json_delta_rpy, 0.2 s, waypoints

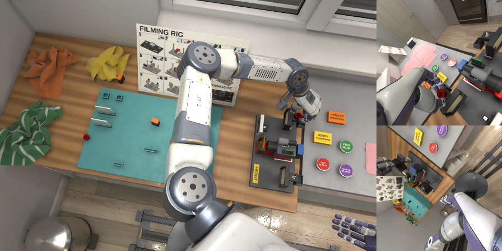R 365 -129 278, -47 88 4, 19 15 -97, 96, tips 15 -12 123, 21 106 124, 4 106 125, -13 107 122, -28 104 102. L 576 182 165, 0 1 -100, -28 96 1, 16, tips 15 -30 124, 24 -62 126, 6 -61 125, -10 -42 56, -22 -41 51. Base. Camera 38 188 1139, 21 23 -95, 74 -68 0

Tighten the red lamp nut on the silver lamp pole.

{"right": {"position": {"x": 0.2, "y": -0.8, "z": 0.2}}, "left": {"position": {"x": 0.4, "y": -0.5, "z": -0.2}, "rotation": {"roll": 0.0, "pitch": 0.0, "yaw": -27.3}, "grip": 0.02, "thumb": {"thumb_x": 1.1, "thumb_y": -19.4, "thumb_z": -6.2}, "index": {"index_x": -1.8, "index_y": 9.3, "index_z": -3.1}, "middle": {"middle_x": 0.4, "middle_y": 9.3, "middle_z": -3.4}, "ring": {"ring_x": -0.1, "ring_y": -0.1, "ring_z": -0.1}, "little": {"little_x": 0.6, "little_y": 0.4, "little_z": 0.3}}}
